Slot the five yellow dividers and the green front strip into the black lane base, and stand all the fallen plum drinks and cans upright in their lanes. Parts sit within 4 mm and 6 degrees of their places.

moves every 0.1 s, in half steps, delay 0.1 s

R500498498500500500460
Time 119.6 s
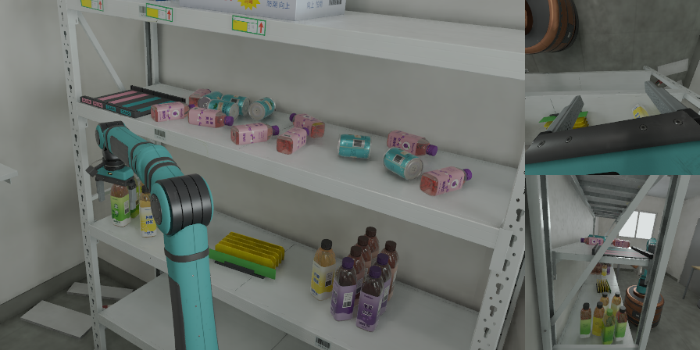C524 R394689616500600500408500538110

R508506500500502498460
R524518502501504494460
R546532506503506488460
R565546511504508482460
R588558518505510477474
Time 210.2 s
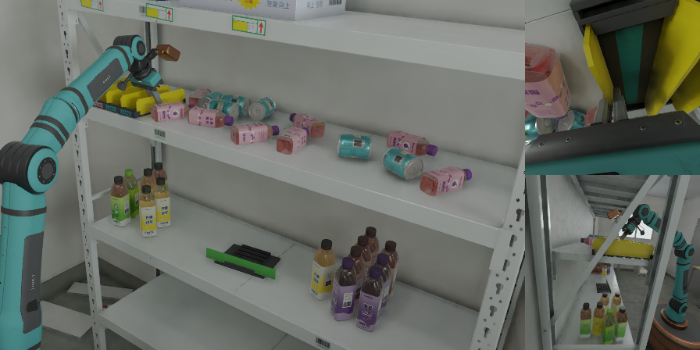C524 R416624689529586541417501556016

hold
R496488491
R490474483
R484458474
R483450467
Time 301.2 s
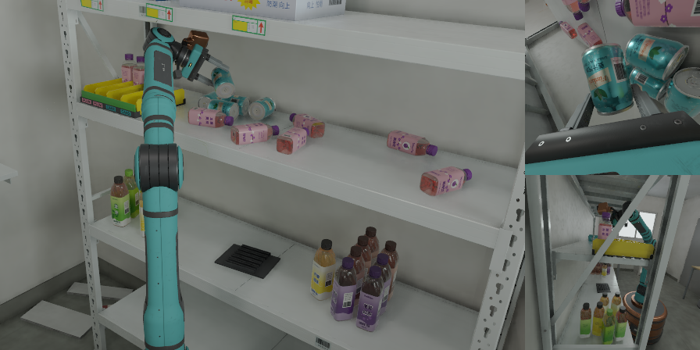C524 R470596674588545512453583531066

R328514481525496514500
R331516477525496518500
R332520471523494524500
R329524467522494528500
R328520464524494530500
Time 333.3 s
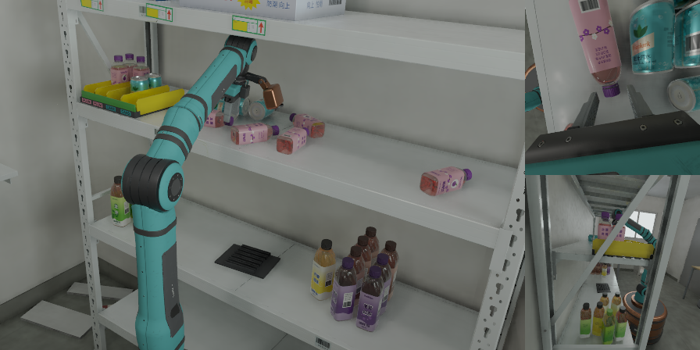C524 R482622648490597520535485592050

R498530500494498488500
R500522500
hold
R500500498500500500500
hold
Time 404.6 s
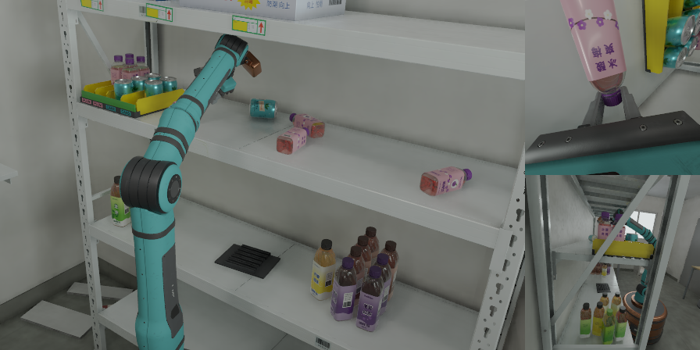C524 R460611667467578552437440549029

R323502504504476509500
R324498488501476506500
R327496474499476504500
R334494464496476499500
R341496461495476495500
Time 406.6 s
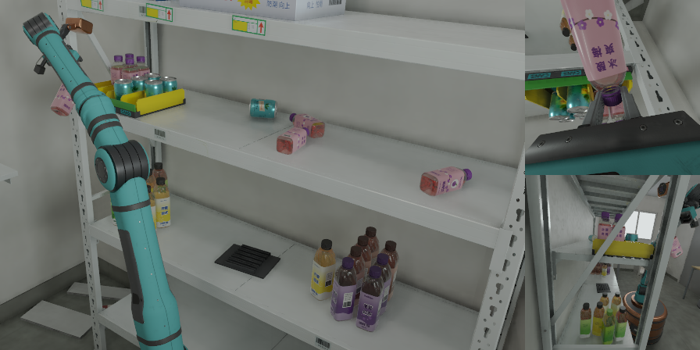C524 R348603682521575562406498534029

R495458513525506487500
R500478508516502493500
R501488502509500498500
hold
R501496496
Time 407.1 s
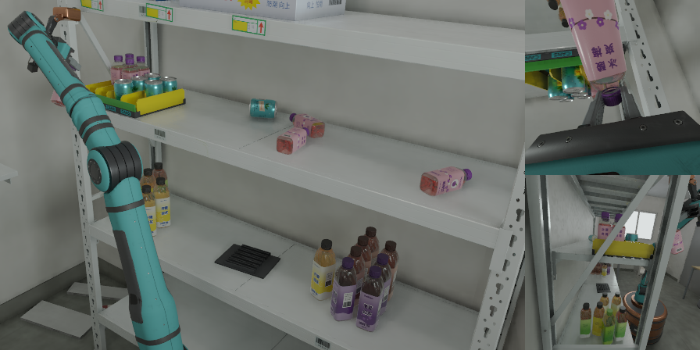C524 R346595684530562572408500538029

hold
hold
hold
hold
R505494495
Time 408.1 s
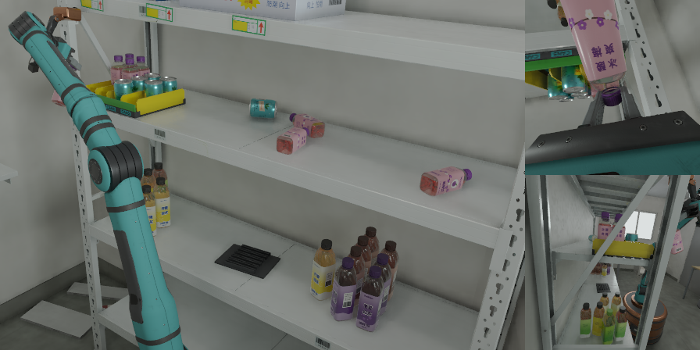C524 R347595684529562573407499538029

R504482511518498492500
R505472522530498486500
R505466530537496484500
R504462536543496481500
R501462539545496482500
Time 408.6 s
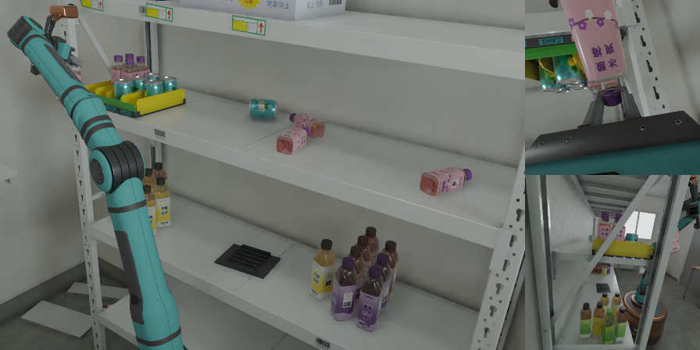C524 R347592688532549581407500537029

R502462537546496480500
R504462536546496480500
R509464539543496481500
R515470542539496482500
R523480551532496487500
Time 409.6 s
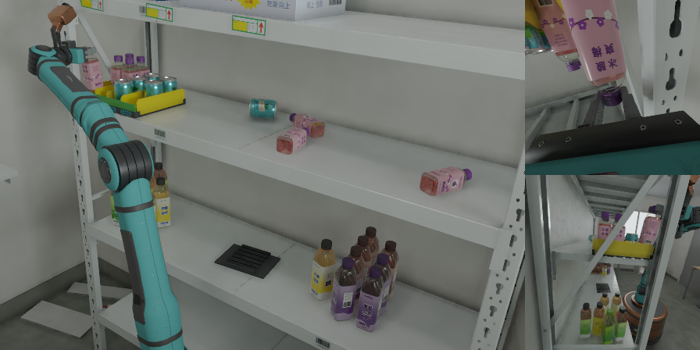C524 R354584708534499594406503534029

R524534530490500506500
R523532532490500508500
R530524540490500506500
R533514545493500504500
R533506543495500503500
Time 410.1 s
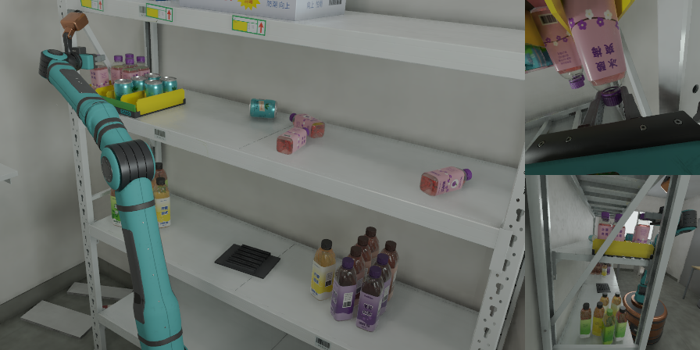C524 R359592716534505594406501534029

R531504536497500503500
R523504524
R517506514500500502500
hold
hold
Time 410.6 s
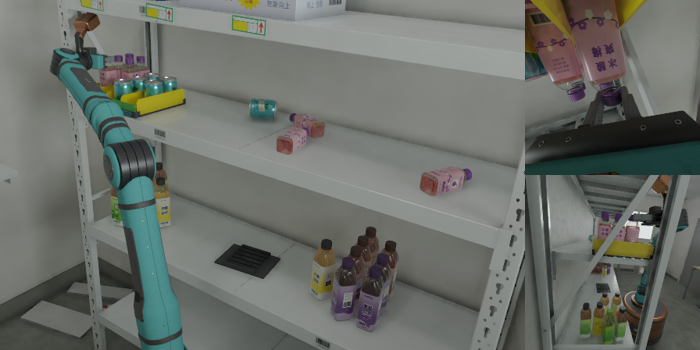C524 R365594724534509594406500534029

hold
hold
R503496497500500500515
R503496497500500500512
hold
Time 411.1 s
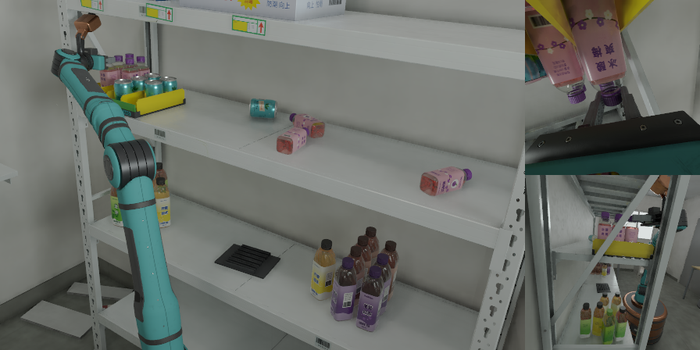C524 R365594724534509594406500534038

hold
R499498494
R493500478
R485500458
R477498439
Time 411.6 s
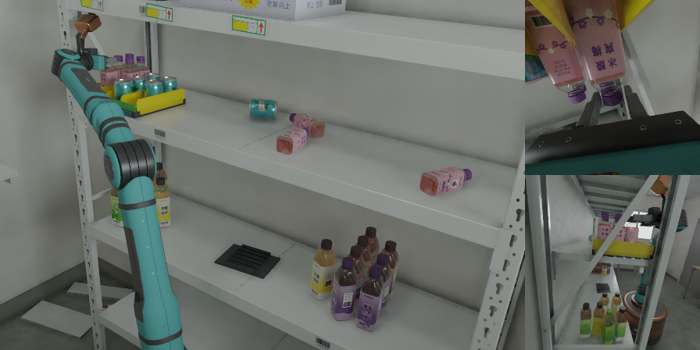C524 R365595723534509594406500534041

R477496429
R482496434500502500500
R495498443498502500500
R521502462494506499500
R548506478490510498500
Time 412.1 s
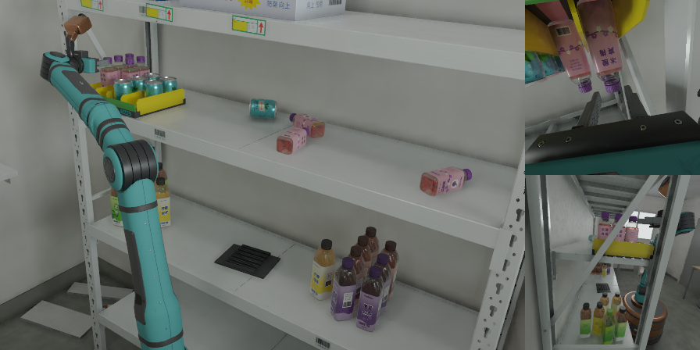C524 R361595711534509594406500534041

R580510492488516499500
R604512495484520498500
R625512494482522498500
R638512491482522498500
R645506486482522496500
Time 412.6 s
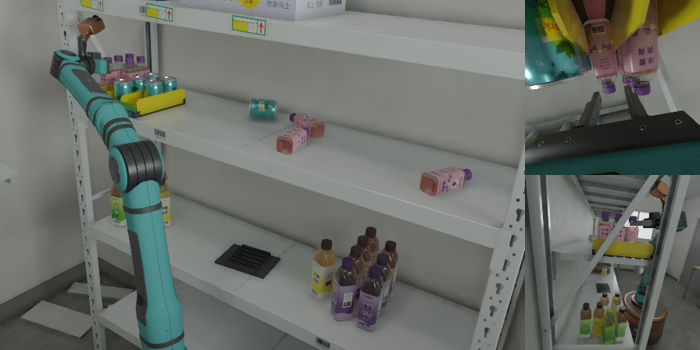C524 R377597709544517588410505544041

R650500481481524495500
R652492480481524495500
R655488478479524495500
R664488472477524495500
R672492468474524496500
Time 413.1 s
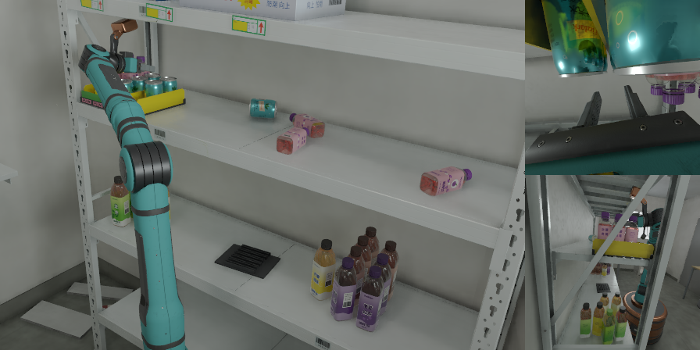C524 R408598706558527577419515556041

R679500463472526496500
R681504462472524496500
R681510454470524497500
R679514447467522499500
R674514440467522501500
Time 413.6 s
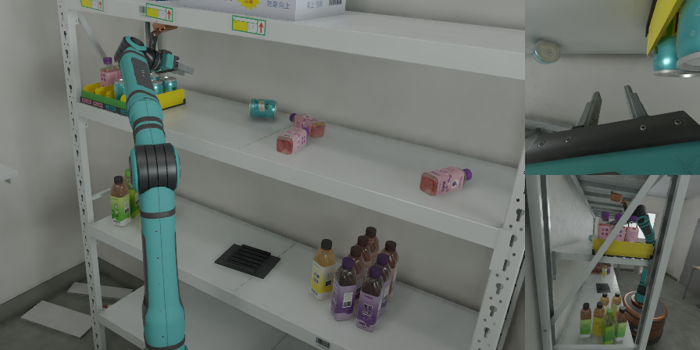C524 R445599700571538559430529565041

R669512434467520501500
R664508429469520503500
R659510424466520504500
R655514415466518506500
R652518404468516507500
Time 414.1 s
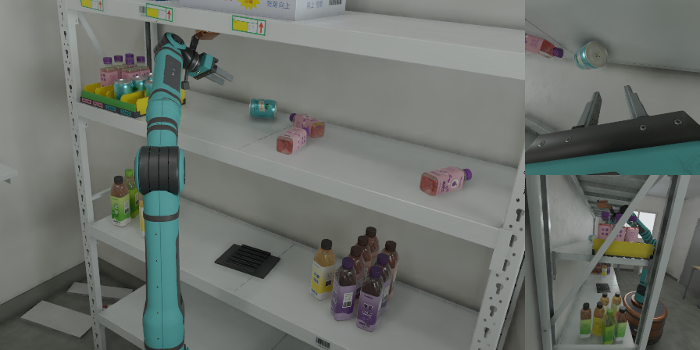C524 R480602687577551538439544565041

R645516388467516509500
R639512376468516513500
R634512375468514515500
R630512374467512517500
R622514370469510518500
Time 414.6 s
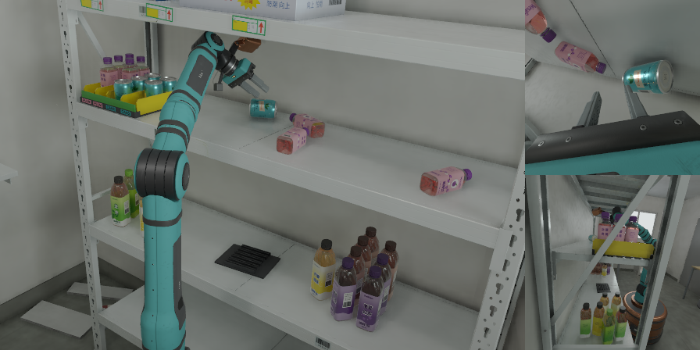C524 R510606665576563516442555560041

R613514368471510520500
R593514374475508519500
R572510385479508518500
R550506409482506514500
R532502432488504509500
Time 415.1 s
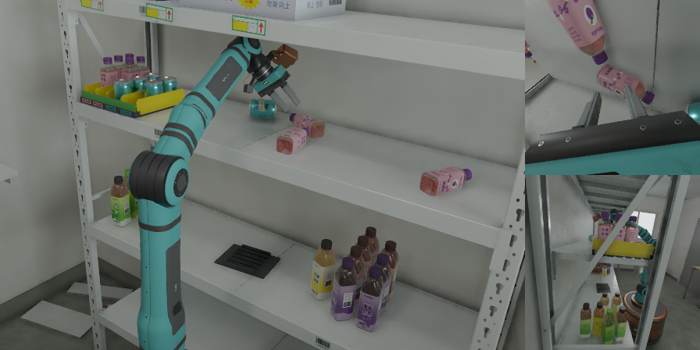C524 R533609639567575498437558552041

R518500459492502506500
R507498477
hold
hold
hold
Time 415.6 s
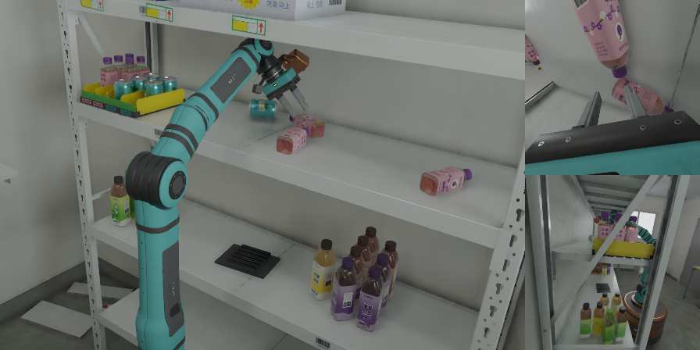C524 R537610631563578492435557550041

hold
hold
R496498499
hold
R496498499
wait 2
R499506496498500508510
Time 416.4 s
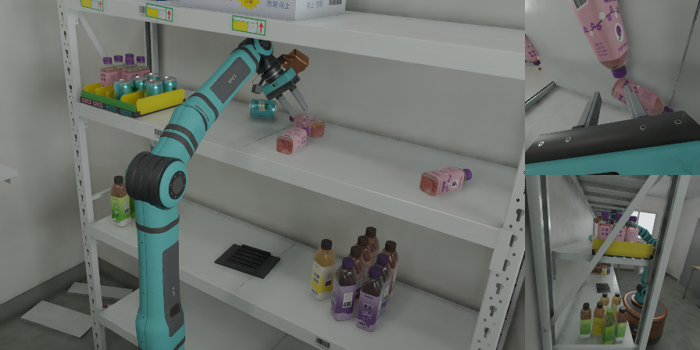C524 R537610631563577492435558550041

R502514492496500516500
R507524489495500523500
R509530490494500527500
R510532490493502529500
R510532494493502531500
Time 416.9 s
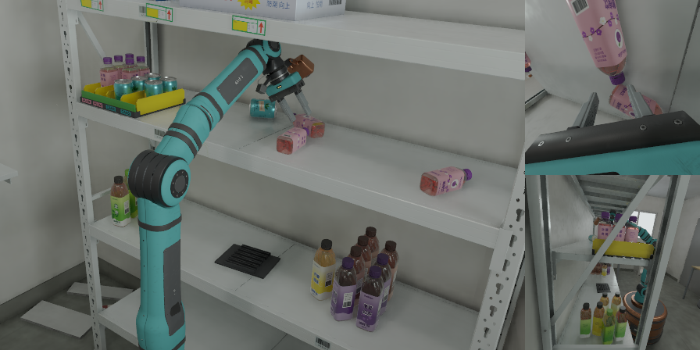C524 R538614629552585490428550548051

R508530492493502531500
R506528491493500531500
R506528491493500529500
R506526491496500528500
R504526491496502526500
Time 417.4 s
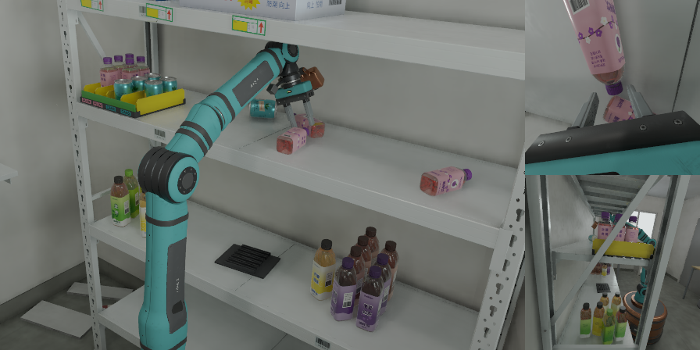C524 R540621628532593484419536546051

R502528492495502521500
R502526492496502516500
R504524493498500510500
R504516493
hold
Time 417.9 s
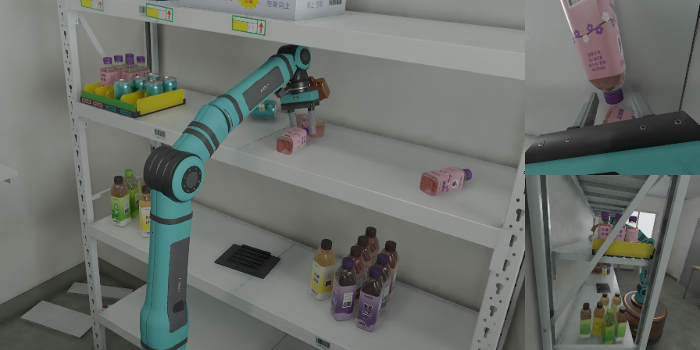C524 R541627627520596482415526546051

hold
hold
hold
R497498497500500500460
R497498497500500500460
R499498498500500500460
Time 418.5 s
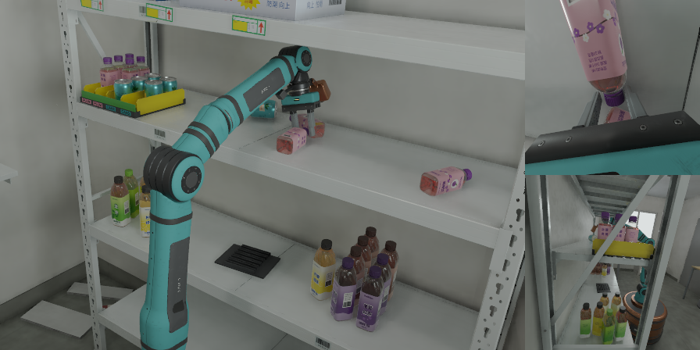C524 R542627626519596482415526546031

hold
R498490500
R498478501
R496462507501500494500
R496448516504500484500
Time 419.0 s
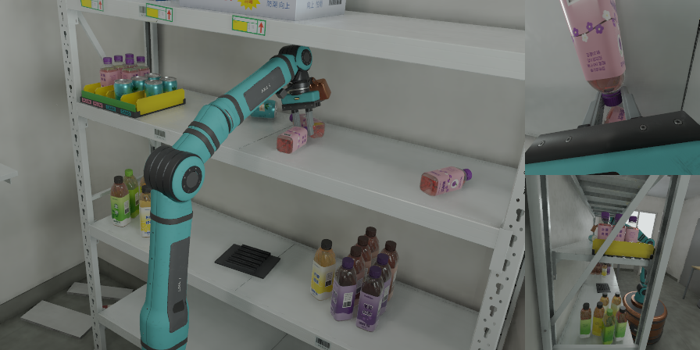C524 R542626627520596482415526546030

R497442524505500477500
R496444528506498473500
R497458524505498477500
R497474514
hold
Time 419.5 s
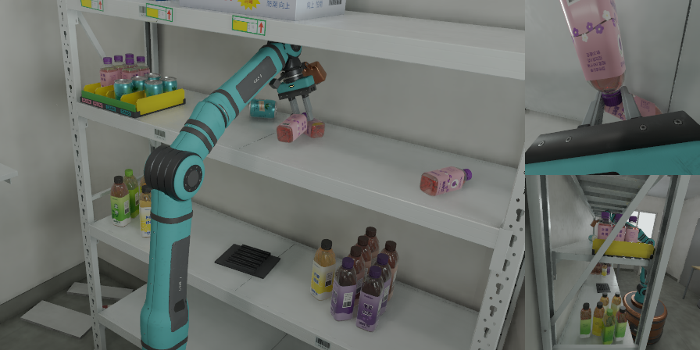C524 R541616632535593487420537547030

hold
hold
R493486511500498492500
R486474525502498484500
R472470551502494474500
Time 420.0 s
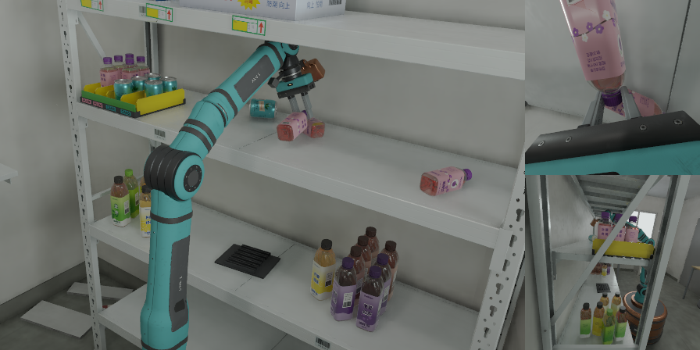C524 R541615633538592488421539547030

R455472570500492471500
R430482589497490470500
R409490600496488474500
R388496601493488478500
R379498595494488482500
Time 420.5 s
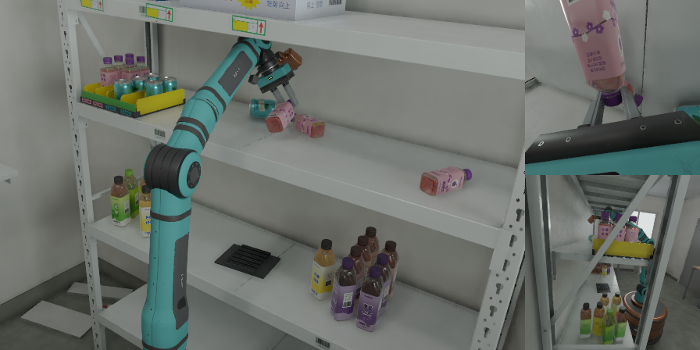C524 R529611650556582490427555542030

R373494586493488484500
R372492575495488487500
R372492565496488489500
R375494553498488491500
R379494544498490491500
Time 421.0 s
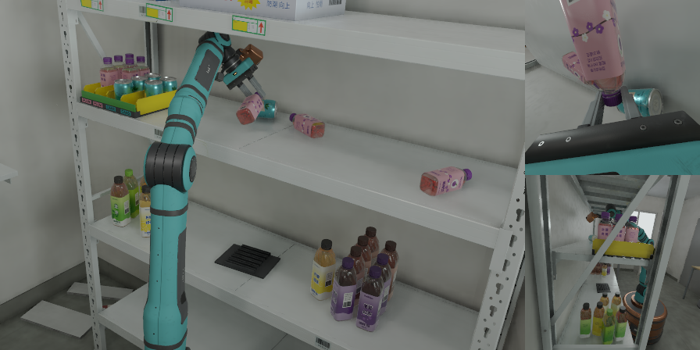C524 R502610667566575493431564534030

R382494540498490491500
R383494535500490492500
R385494529500490492500
R384494521501492494500
R385496517501492494500
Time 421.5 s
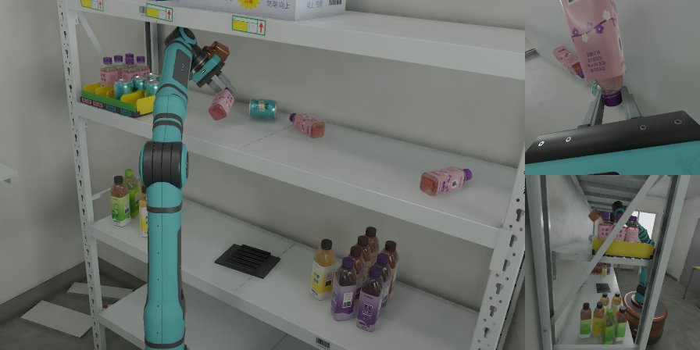C524 R477610676571570498433569529030

R388498515501492494500
R390498514503492495500
R391494512503492497500
R391490508505492497500
R392486506505492497500
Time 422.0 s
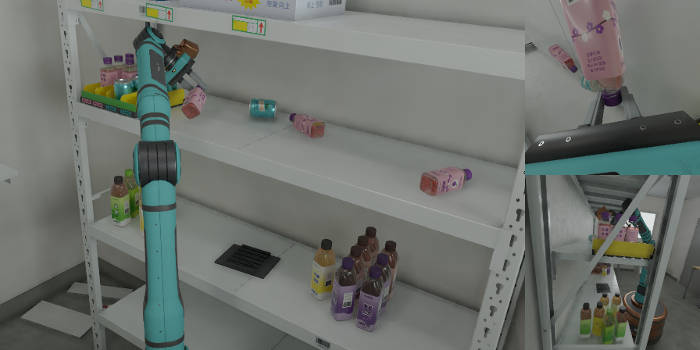C524 R453609680574567504435571527030

R391484501507492497500
R388482497508492500500
R387478492510492500500
R388472488514492503500
R387468484515492506500
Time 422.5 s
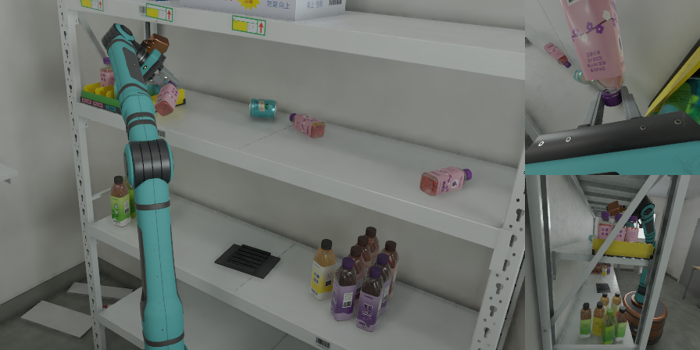C524 R429606680574565513434570528030

R385468484518492510500
R380468485520492513500
R375476490521494515500
R372488493521496517500
R363504497520500521500
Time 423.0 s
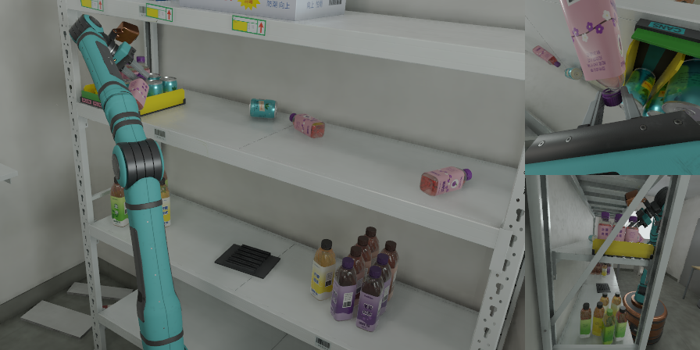C524 R404601678568568527427559534030

R354516499519502523500
R347524504521508523500
R347524506525512524500
R359514504531518526500
R376498502535522527500
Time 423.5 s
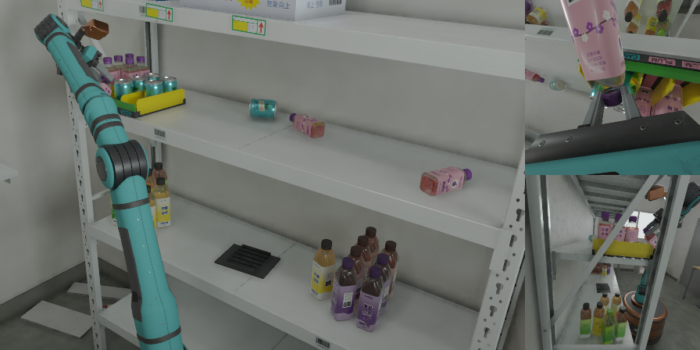C524 R373605679558573536421540546030

R400474495539526525500
R421458494542528524500
R446450494543526520500
R468448495540522513500
R488456499532514503500
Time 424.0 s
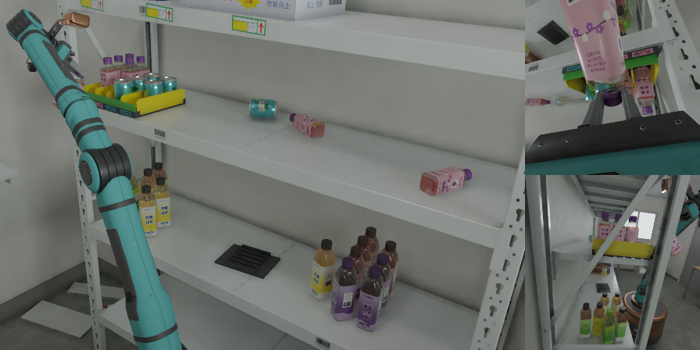C524 R354599679553570548427510568030

R500466502524508495500
R503480503515504495500
hold
hold
hold
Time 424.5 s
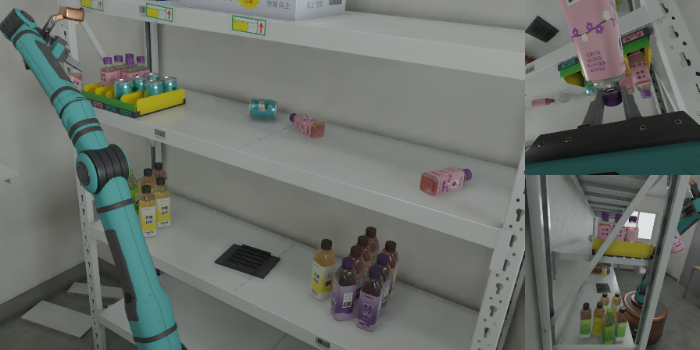C524 R353594679557562554431500572030

hold
hold
R503496497
R505496495500500500500
hold
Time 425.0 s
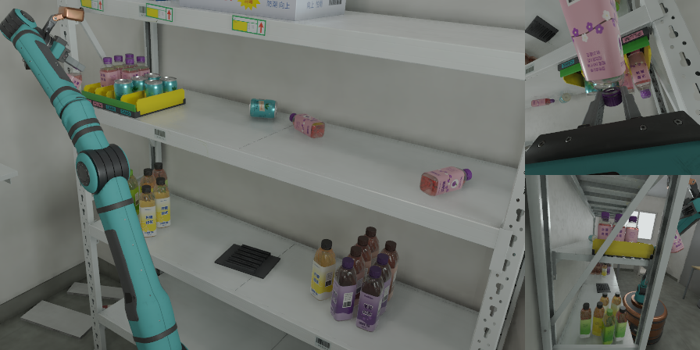C524 R353594679557562554431500572030

hold
hold
hold
R506490501508500494500
R512482509516500485500
